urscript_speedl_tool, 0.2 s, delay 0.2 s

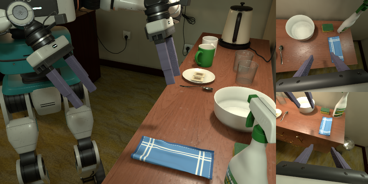R -150 363 592, 56 82 -15, -27 0 -96, 77. L 105 334 654, 27 93 -26, -32 -17 -93, 77. Camera 1315, 0 51 86, 100 0 0

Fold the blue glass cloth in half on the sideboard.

halt
